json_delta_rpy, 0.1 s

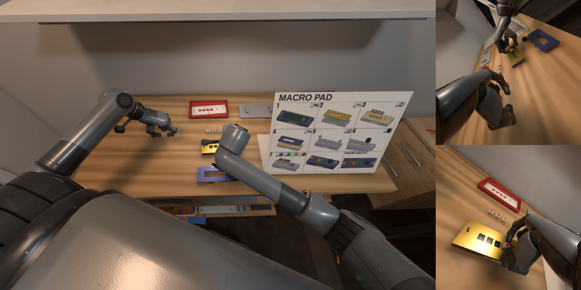R 489 139 24, 0 4 -100, 96 29 1, 2, tips 17 32 108, 25 57 109, 6 44 68, -13 42 61. L 420 383 50, 0 0 -100, -59 81 0, 10, tips 17 -28 107, 26 -65 109, 6 -43 74, -13 -40 66. Head 22 56. Camera 116 27 596, 52 21 -83, 37 -93 0

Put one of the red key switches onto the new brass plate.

{"right": {"position": {"x": 0.1, "y": 0.1, "z": -0.4}, "grip": 0.00}}
